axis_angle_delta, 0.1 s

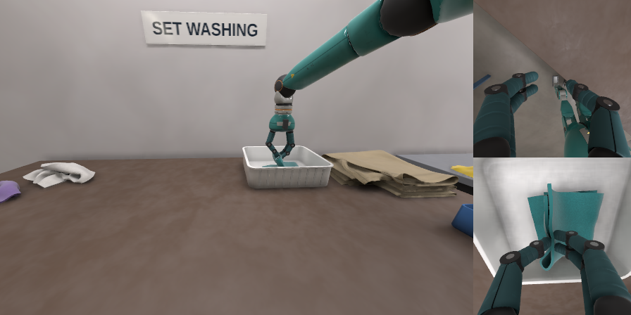R 492 -561 90, 0 0 -100, -65 -76 0, 1, tips 0 -9 144, 12 9 145, -12 10 146. L 535 327 237, 0 -14 -99, 1 -99 14, 44, tips 0 31 146, 12 -30 147, -12 -31 147. Base. Head -42 20. Camera 178 -62 282, 70 -63 -34, -67 -74 0

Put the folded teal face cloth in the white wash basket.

right position: 0.0 0.0 0.6; gripper: 0.0; thumb: 0.0 0.7 -0.3; index: 0.0 -0.5 -0.2; middle: 0.0 -0.6 -0.2
left position: 0.0 0.0 0.0; gripper: 4.4; thumb: 0.0 -0.1 0.0; index: 0.0 0.1 0.0; middle: 0.0 0.0 0.0
base: 0.0 0.0 0.0
head: 0.1 0.1
